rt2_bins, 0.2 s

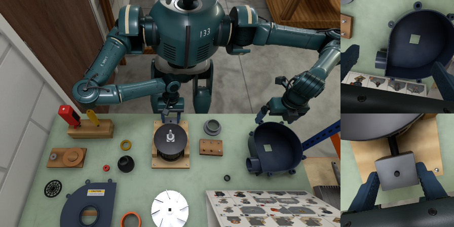R 299 -59 846, 26 0 -97, 1 -100 0, 57. L 371 329 992, 0 0 -100, 0 100 0, 110. Base. Camera 715 -49 1635, -50 -1 -87, -2 100 -1

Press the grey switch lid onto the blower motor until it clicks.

0 128 127 128 128 128 129 149 128 128 128 128 128 128 0 128 128 128
